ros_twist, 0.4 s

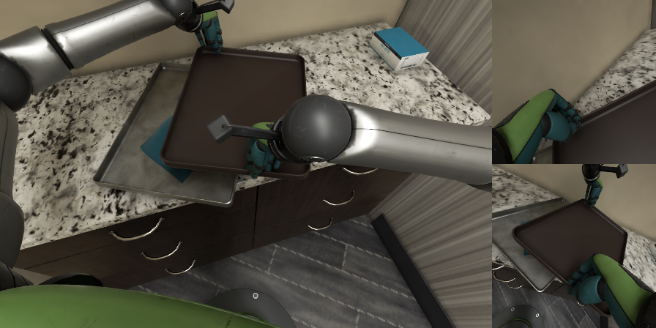R 363 76 105, -20 13 -97, 91 38 -14, 0, tips 14 40 125, 21 53 126, 4 52 124, -13 48 121, -28 50 109. L 724 281 101, 18 -16 -97, -97 -19 -15, 0, tips 15 -40 124, 21 -53 126, 3 -53 125, -13 -53 121, -28 -54 109. Camera 117 20 518, 52 15 -84, 28 -96 0

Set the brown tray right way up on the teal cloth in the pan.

right_twist: {linear: {x: -0.063, y: 0.224, z: 0.004}, angular: {x: -0.01, y: 0.00, z: -0.16}}
right_gripper: {position: 0.000}
right_thumb: {thumb_x: 0.000, thumb_y: 0.000, thumb_z: 0.000}
right_index: {index_x: 0.000, index_y: 0.000, index_z: 0.000}
right_middle: {middle_x: 0.000, middle_y: 0.000, middle_z: 0.000}
right_ring: {ring_x: 0.000, ring_y: 0.000, ring_z: 0.000}
right_little: {little_x: 0.000, little_y: 0.000, little_z: 0.000}
left_twist: {linear: {x: -0.035, y: 0.170, z: -0.006}, angular: {x: 0.00, y: 0.00, z: -0.16}}
left_gripper: {position: 0.000}
left_thumb: {thumb_x: 0.000, thumb_y: 0.000, thumb_z: 0.000}
left_index: {index_x: 0.000, index_y: 0.000, index_z: 0.000}
left_middle: {middle_x: 0.000, middle_y: 0.000, middle_z: 0.000}
left_ring: {ring_x: 0.000, ring_y: 0.000, ring_z: 0.000}
left_little: {little_x: 0.000, little_y: 0.000, little_z: 0.000}
